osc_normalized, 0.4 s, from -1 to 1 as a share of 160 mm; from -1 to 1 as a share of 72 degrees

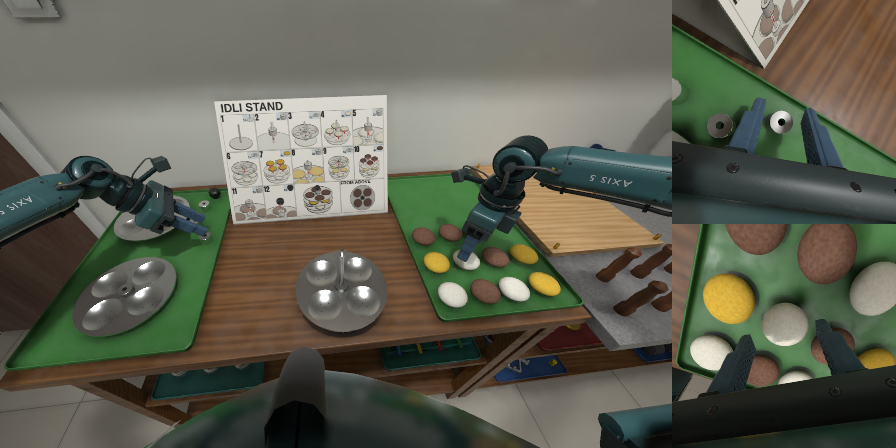R 450 -339 60, 0 1 -100, 64 -77 -1, 64. L 581 263 60, 21 -58 -79, -94 -34 0, 39. Base. Camera 111 -9 478, 72 -8 -69, -11 -99 0

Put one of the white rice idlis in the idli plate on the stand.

[-0.008, -0.011, -0.082, -0.002, 0.004, 0.000, -0.17, 0.000, 0.000, 0.000, 0.000, 0.000, 0.000, 0.30, 0.000, 0.000, 0.000]
